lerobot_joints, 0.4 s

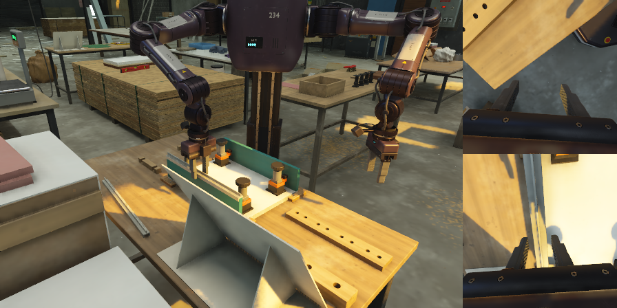R joints 80 34 -111 90 -64 -9 92, 462 -157 114, 0 0 -100, -81 59 0, 37. L joints 94 72 -123 99 -61 -3 -141, 412 404 152, 0 0 -100, -98 -22 0, 68. Torso joints 879. Base. Camera 1382 137 625, -89 -18 -42, -20 98 1
{"right_j1.pos": 79.8, "right_j2.pos": 33.7, "right_j3.pos": -110.7, "right_j4.pos": 90.4, "right_j5.pos": -63.7, "right_j6.pos": -8.9, "right_j7.pos": 92.3, "right_grip.pos": 34, "left_j1.pos": 94.3, "left_j2.pos": 72.0, "left_j3.pos": -123.2, "left_j4.pos": 99.3, "left_j5.pos": -60.8, "left_j6.pos": -3.4, "left_j7.pos": -141.3, "left_grip.pos": 62, "t1.pos": 878.8, "forward.pos": 0.0, "left.pos": 0.0, "turn_left.pos": 0.0}

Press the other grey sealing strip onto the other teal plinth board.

{"right_j1.pos": 80.2, "right_j2.pos": 34.0, "right_j3.pos": -110.6, "right_j4.pos": 91.1, "right_j5.pos": -64.1, "right_j6.pos": -8.9, "right_j7.pos": 92.7, "right_grip.pos": 40, "left_j1.pos": 94.3, "left_j2.pos": 72.1, "left_j3.pos": -123.2, "left_j4.pos": 99.4, "left_j5.pos": -60.8, "left_j6.pos": -3.5, "left_j7.pos": -141.3, "left_grip.pos": 62, "t1.pos": 878.9, "forward.pos": 0.0, "left.pos": -0.1, "turn_left.pos": 0.0}
